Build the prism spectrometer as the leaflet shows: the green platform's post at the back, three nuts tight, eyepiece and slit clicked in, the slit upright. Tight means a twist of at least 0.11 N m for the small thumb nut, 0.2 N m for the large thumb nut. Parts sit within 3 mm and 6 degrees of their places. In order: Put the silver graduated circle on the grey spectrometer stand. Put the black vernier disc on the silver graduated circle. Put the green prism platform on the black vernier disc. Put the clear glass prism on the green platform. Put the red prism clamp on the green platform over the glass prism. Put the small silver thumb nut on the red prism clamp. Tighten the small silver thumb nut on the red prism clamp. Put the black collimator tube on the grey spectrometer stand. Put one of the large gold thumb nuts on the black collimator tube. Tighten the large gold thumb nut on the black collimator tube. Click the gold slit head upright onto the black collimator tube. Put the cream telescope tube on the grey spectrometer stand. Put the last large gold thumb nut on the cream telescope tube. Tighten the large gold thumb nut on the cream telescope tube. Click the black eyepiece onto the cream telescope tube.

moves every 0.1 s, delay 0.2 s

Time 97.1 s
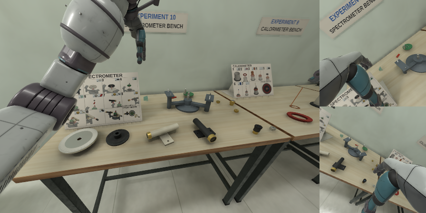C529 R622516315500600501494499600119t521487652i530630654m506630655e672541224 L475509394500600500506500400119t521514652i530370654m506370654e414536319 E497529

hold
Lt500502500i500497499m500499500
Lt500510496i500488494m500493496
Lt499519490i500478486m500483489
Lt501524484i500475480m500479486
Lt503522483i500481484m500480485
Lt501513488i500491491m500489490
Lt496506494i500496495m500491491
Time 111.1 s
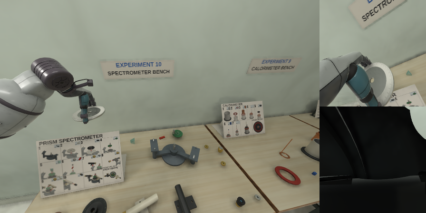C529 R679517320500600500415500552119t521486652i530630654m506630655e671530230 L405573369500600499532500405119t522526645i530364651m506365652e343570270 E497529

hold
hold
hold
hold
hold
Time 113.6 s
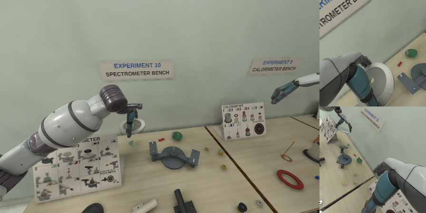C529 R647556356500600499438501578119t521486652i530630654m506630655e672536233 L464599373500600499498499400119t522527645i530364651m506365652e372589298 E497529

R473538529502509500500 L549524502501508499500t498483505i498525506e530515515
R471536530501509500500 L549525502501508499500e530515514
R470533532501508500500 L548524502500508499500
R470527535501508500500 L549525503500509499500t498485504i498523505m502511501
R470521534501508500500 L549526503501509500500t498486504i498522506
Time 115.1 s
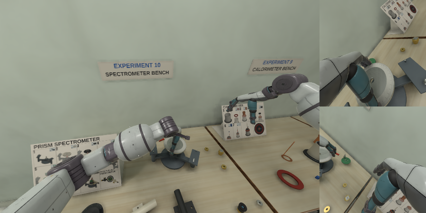C529 R620584385500600500461500592119t521486652i530630654m506630654e663570261 L524638376500600499463500407119t522527645i530365651m506366652e409608310 E497529

hold
L498499499500500499500t498484504i498523505m501510501
L497500498500500498500t497486503i498522505
L496501498499500497500t497488503i498521505m502510501
L497502498
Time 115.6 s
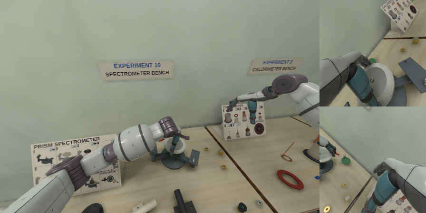C529 R620585386500600500461500592119t521486652i530630654m506630654e663570261 L523638376502600499463500407119t522527645i530365651m506365653e408609310 E497529

L498503498t497486504i498525506m502512501
L500505498t498484504
L500505500
L500504500
L500503500i498526506
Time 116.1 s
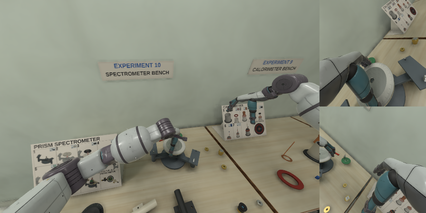C529 R620585386500600500461500592119t521486652i530630654m506630655e663570261 L523640375504600499463500407119t522527645i530365651m506365652e407610308 E497529

L500504500
L500505500
L500505500
L500504500
L500504500
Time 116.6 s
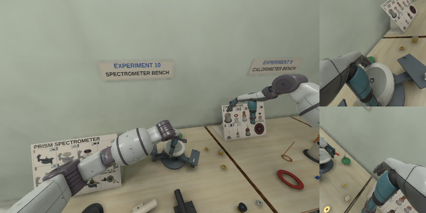C529 R620585386500600500461500592119t521486652i530630654m506630655e663570261 L523643375504600499463500407119t522527645i530365651m506365652e407612307 E497529

L500504500
L500505500
L500504500
L500504500
L500499500
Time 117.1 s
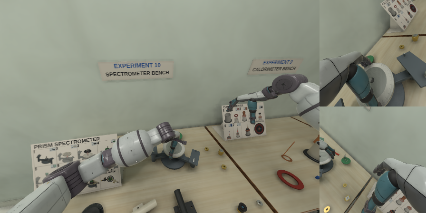C529 R620584386500600500461500592119t521486652i530630654m506630655e663570261 L523646375504600499463500407119t522527645i530365651m506365652e407613306 E497529

hold
hold
hold
hold
hold
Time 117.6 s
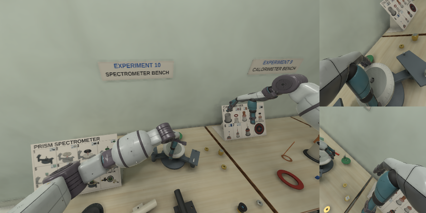C529 R620585386500600500461500592119t521486652i530630654m506630655e663570261 L523646375504600498463500407119t522527645i530365651m506365652e407613306 E497529

hold
L500497500500500499500
hold
L500498500500500499500
L500502499
L500504499
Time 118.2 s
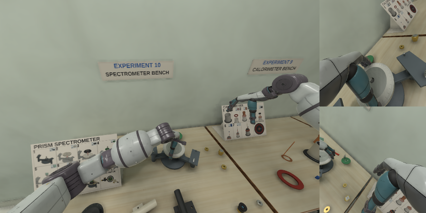C529 R620584386500600500461500592119t521486652i530630654m506630655e663570261 L523646375505600499463501407119t522527645i530365651m506365652e406613306 E497529

L500505500
L500505500
L500504500
L500504500t497484504i499527506m501513502
L500504500
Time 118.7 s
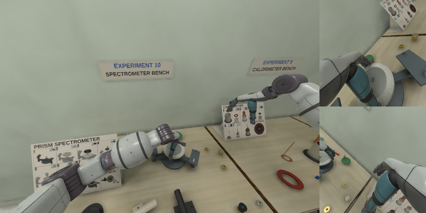C529 R620585386500600500461500592119t521486652i530630654m506630655e663570261 L523649375505600498463501407119t522527645i530365651m506365652e406615305 E497529

L501505500
L501505500
L500505500
L500505500
L500505500
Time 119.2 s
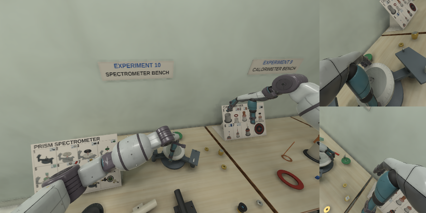C529 R620584386500600500461500592119t521486652i530630654m506630655e663570261 L523652375505600499463501407119t521527645i531365651m506365652e407616304 E497529

L501504500
L500504500t499485504i498526506
L500504500
hold
hold
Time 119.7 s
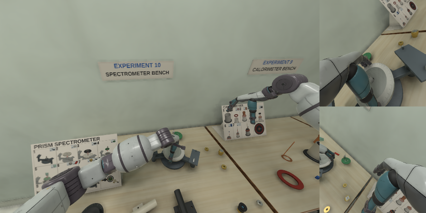C529 R620584386500600500461500592119t521486652i530630654m506630655e663570261 L523654375505600499463501407119t521527645i531365651m506365652e407617303 E497529

L500499500
hold
hold
hold
hold
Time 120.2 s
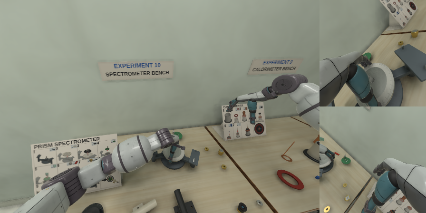C529 R620585386500600500461500592119t521486652i530630654m506630654e663570261 L523654375505600499463501407119t521527645i530365651m506365652e407617303 E497529

hold
L501501500t499490504i499514504m501507501
Lt500499500i500501500m500501500
Lt500500499i500499500m500499500
L500500500t500500499i500499499m500499499
Lt500501499m500499499
Lt501501499i500500499
Lt499504497i500496497m500496497
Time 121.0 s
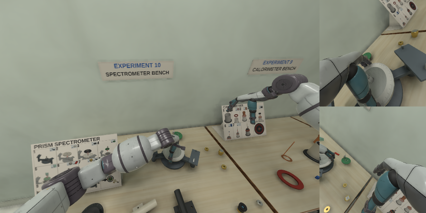C529 R620585386500600500461500592119t521486652i530630654m506630655e663570261 L523655375505600499464501407119t521529644i531363649m506363651e407617303 E497529

Lt499506495i500489492m500490493
Lt499509493i499488491m500487491
Lt500507492i499488490m500488490
Lt501503496m500491493
hold
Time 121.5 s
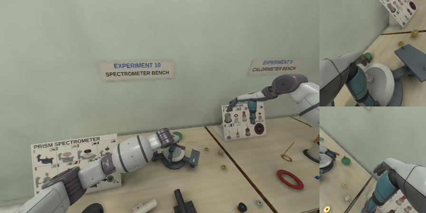C529 R620584386500600500461500592119t521486652i530630654m506630654e663570261 L523654375505600499464501407119t520539636i530351640m505350642e407617303 E497529

Lt501498501
hold
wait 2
R493501497500498500500 L500497500
R483503492500496500500t500501501i500499501m500498500 L500492500
R470506487500494500500t500505501i500495501m500495500 L500484500
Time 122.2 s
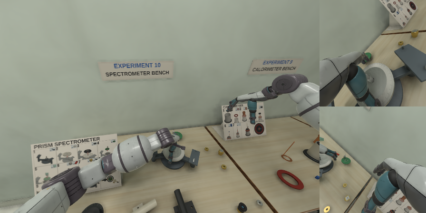C529 R620585385500600500460500592119t521486652i530630654m506630655e663570261 L523654375505600499464501407119t521538635i530347636m505345638e407617303 E497529

R459509482500492500500t500508501i500492501m500492500 L499477500
R453511479500490500500t500511501i500491500m500490500 L496469500
R451513478500490501500t500512501i500495499m500489500 L492465500
R450513478500490501500i500497498m500489500 L481464500e484482506
R450513478499490501500i500496499m500489500 L469465500e474480501
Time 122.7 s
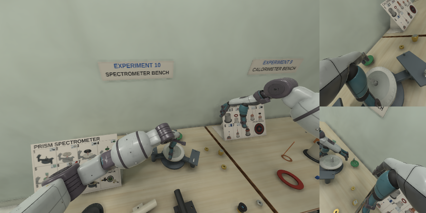C529 R600589377501600500448500585104t521495653i530617657m506620654e663572260 L522643375505600499464501407119t521538635i530347636m505345638e406613306 E497529

R450512478499489501500t500501498i500493499m500489500 L458469500500499500500e467482495
R450512478499489500500t500504499i500491500m500489500 L452473500500499501500e464483491
R450514478499490500500t500508500i500490500m500495500 L451477499499499501500e463484488
R451512479500490501500t500510500i500495500m500495500 L451476500e463483486
R452513479500489501500t500510500i500496500m500497500 L450477501500499501500e463482484
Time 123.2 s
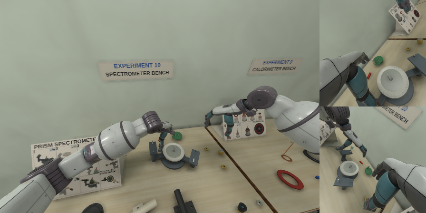C529 R574596365501600500432501574080t522505653i530608655m506603654e659580265 L502626374505600500465501407119t522538635i530347636m505345638e388603303 E497529

R451513478499489501500t500503500i500495500 L450478501
R451513478499490500500t500503500 L449477500499499501500
R451514479500490500500t500502500i500498500m500498500 L449478500499499501500
R451514479500489501500t500512499i500494499m500495499 L449479500500499501500
R451513478499489501500t500501500i500499500m499500500 L450479500
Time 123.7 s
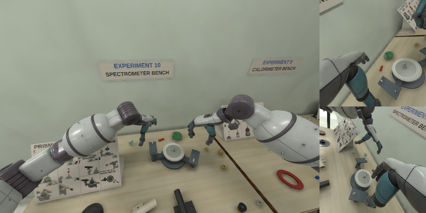C529 R547604353501600500419501559065t522514654i530600655m506600655e650591274 L475613374503600500466501406119t522538635i530347636m505345638e369594293 E497529

R451513478500490500500t500499500m500501500 L449479500499499501500e469479477
R451514478500490500500 L449480500499498501500e471478476
R451514478500490500500i500501500m500501500 L449480500e473480474
R451513479500490500500 L449480500500499500500e475481474
R451514478499489501500 L449481500e476481474
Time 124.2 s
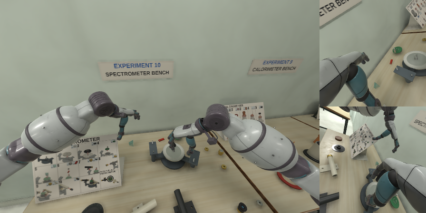C529 R520611341500600500409500542061t521517653i530598655m506599654e636603286 L448602374502600500468500405119t522538635i530347636m505345638e353583279 E497529

R451515478499489501500 L448481500500499501500
R451514479500490500500 L448479500
R451513479500490500500 L449480500500499501500
R452514478500490501500 L450483500
R452515478500489501500 L453485500500498501500
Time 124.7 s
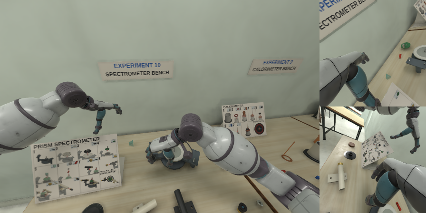C529 R494619329501600500403501524062t521517653i530599655m506599654e615614298 L420591374501600500469501405119t522538635i530347636m505345638e341574265 E497529

R452515478500489501500 L464489500
R451514478500490501500 L477494500
R452515479500490500500 L490498500
R452515479500490500500 L497499500
R452515479500490501500
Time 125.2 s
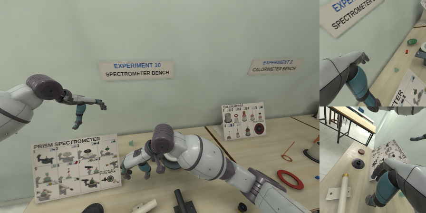C529 R467627317500600500400500505062t521517653i530599655m506599654e592622306 L401585374500600500471500404119t522538635i530347636m505345638e337569258 E497529

R452515478500490501500
R452515478500490501500
R452516479500489501500
R452518479500489501500
R454519480500490501500
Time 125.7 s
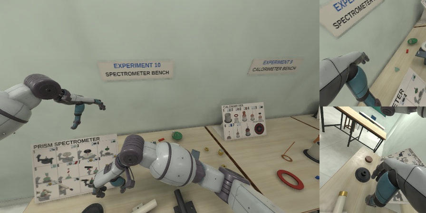C529 R441635306501600500401501485062t521517653i530599655m506599654e567626309 L401585374500600500471500404119t522538635i530347636m505345638e337569258 E497529

R462522482500492501500
R471524486500494501500
R483521492500496501500
R494515497
R499508500
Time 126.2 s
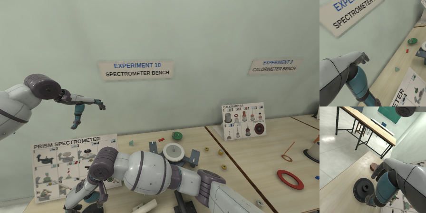C529 R421647296501600499405501470062t521517653i530599655m506599654e550629307 L401585374500600500471500404119t522538635i530347636m505345638e337569258 E497529

hold
R500500500500500501500
hold
R500501500
R499504499
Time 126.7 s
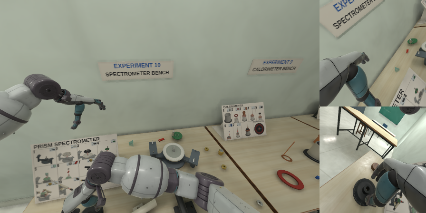C529 R420650296500600500405500469062t521517653i530599655m506599654e550630306 L401585374500600500471500404119t522538635i530347636m505345638e337569257 E497529

R498510498
R497516498
R497521498501500501500
R498522498
R499520499
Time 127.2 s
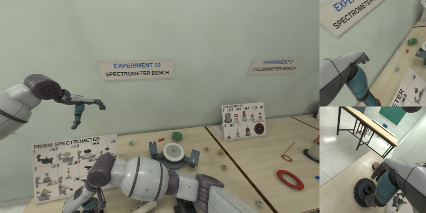C529 R419655295500600500405500469062t521517653i530599655m506599654e551633304 L401585374500600500471500404119t522538635i530347636m505345638e337569257 E497529

R500514500
R500509500
R500504500500500500500
hold
hold
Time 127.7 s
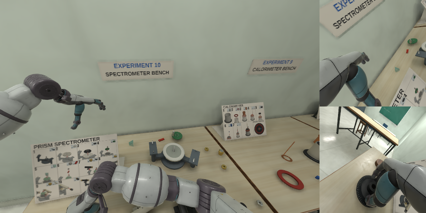C529 R418663295499600500405499469062t521517653i530599655m506599654e552635301 L401585374500600500471500404119t522538635i530347636m505345638e337569257 E497529

Rt500502500i500498500m500498500
Rt500505500i500495500m500495500
Rt500505500
Rt500505500i500495500m500495500
Rt500504500i500495500m500495500
Rt500504500i500495500m500495500
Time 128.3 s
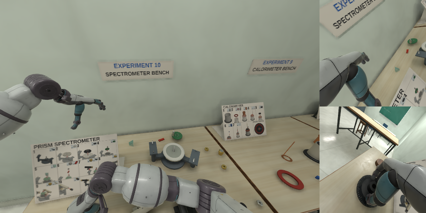C529 R418663295499600500405500469052t522522653i529594655m506594654e552635301 L401585374500600500471500404119t522538635i530347636m505345638e337569257 E497529

Rt500504500i500495500m500495500
Rt500504500i500495500m500495500
Rt500504500i500495500m500495500
Rt500505500i500495500m500495500
Rt500505500i500495500m500495500
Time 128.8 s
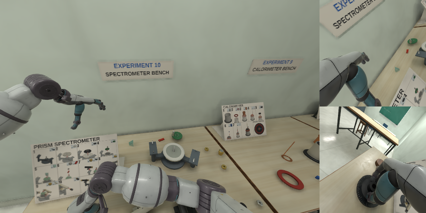C529 R418663295499600500405500469038t522527653i529586655m506586654e552635301 L401585374500600500471500404119t522538635i530347636m505345638e337569257 E497529

Rt499505500i500495500m500495500
Rt499505500i500495500m500495500
Rt500501500i500499500m501500500
Rt501514496i500492497m500497498
Rt503527491i500483494m500492496
Rt504536487i500477492m500488496
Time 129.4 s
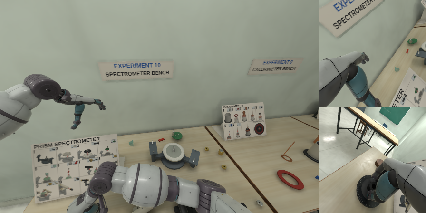C529 R418663295499600500405500469029t522532654i529581655m506581654e552635302 L401585374500600500471500404119t522538635i530347636m505345638e337569258 E497529

Rm501489496
Ri499477492m501488496
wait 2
R500496500
R501491501
R506482505500502500500
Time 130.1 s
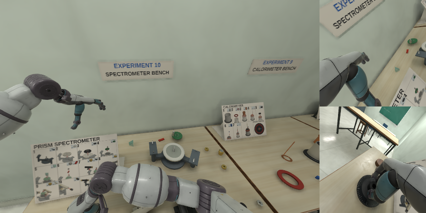C529 R418663295499600500405499469025t522535653i530580654m505580654e552635302 L401585374500600500471500404119t522538635i530347636m505345638e337569257 E497529

R512474510500504500500
R521469517500506500500
R529468521500509500500
R534469526500510500500
R536471527499510499500
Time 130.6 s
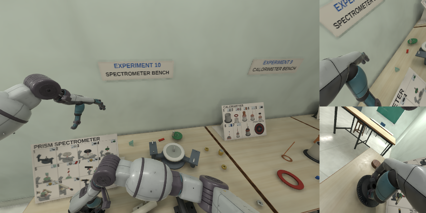C529 R425651301499600501403499476025t522535653i530580654m505580654e559631305 L401585374500600500471500404119t522538635i530347636m505345638e337569257 E497529

R536473528499510499500
R537475529500510500500
R538476530500511500500
R539478530500511499500
R539480530500510499500
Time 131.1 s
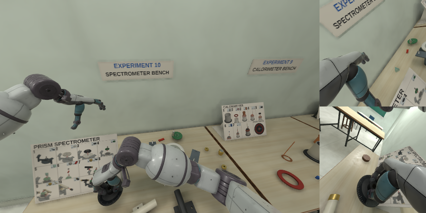C529 R445636315499600500400499495025t522535653i530580654m505580654e577625308 L401585374500600500471500404119t522538635i530347636m505345638e337569257 E497529

R539482531500510499500
R540483531500510499500
R541485532500510499500
R542487532500510500500
R542489532500511500500
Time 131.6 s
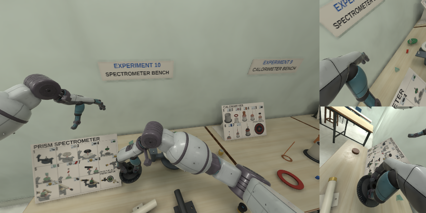C529 R466626332499600500401499515025t522535653i530580654m505580654e595618307 L401585374500600500471500404119t522538635i530347636m505345638e337569257 E497529

R542491532500511499500
R542493532500510499500
R542496533500510500500
R542498533500511500500
R542501533500511499500
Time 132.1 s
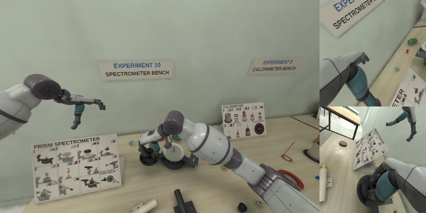C529 R489621350499600500406499533025t522535653i530580654m505580654e612612302 L401585374500600500471500404119t522538635i530347636m505345638e337569257 E497529

R543503532500510499500m501487495
R542506532500510500500
R540509531501510500500
R536514527501509499500
R529517521501508499500
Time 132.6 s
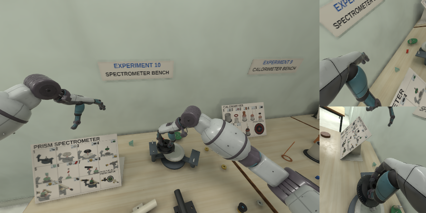C529 R512623367499600499414499551025t522535653i530580654m505580654e624608295 L401585374500600500471500404119t522538635i530347636m505345638e337569257 E497529

R518516513500505500500
R507512506
R502507502
hold
R500499500501501499500
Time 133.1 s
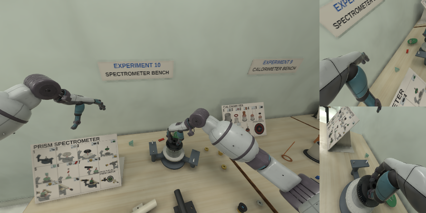C529 R523630376499600499419499559025t522535653i530580654m505580654e627609291 L401585374500600500471500404119t522538635i530347636m505345638e337569257 E497529

hold
L500500500
hold
R499500498500500501500
R499501496501500502500
